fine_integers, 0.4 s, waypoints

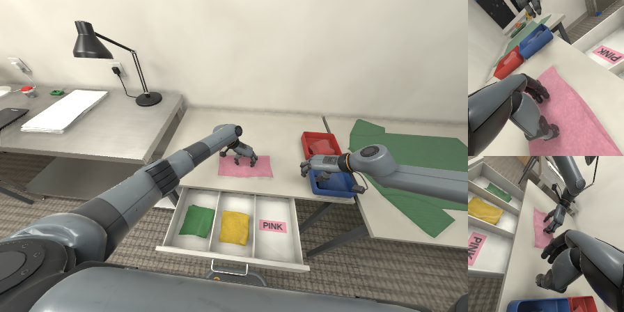R 508 -269 939, 14 -3 -99, 43 90 4, 32, tips 16 23 123, 26 72 125, 6 72 125, -13 40 67. L 632 4 824, 0 -1 -100, -7 100 -1, 57, tips 16 -10 123, 27 -83 125, 6 -84 124, -13 -40 67. Base. Head 6 50. Camera 127 8 1484, 64 7 -77, 10 -99 0
50761,-26894,93914,6645,29192,52,3244,1645,2267,12320,2576,7151,12484,560,7172,12450,-1310,4020,6676,63176,372,82390,-1103,31381,-96,5703,1640,-989,12335,2688,-8332,12460,560,-8352,12426,-1310,-4025,6687,0,0,0,1038,8742

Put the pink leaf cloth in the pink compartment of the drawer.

50759,-26898,93904,6646,29194,54,3240,1651,2244,12322,2553,7113,12480,560,7094,12449,-1315,4027,6678,63173,336,81579,-1108,31382,-90,5705,1650,-970,12334,2681,-8353,12460,560,-8370,12429,-1333,-4015,6653,18,1,-2,1041,8743
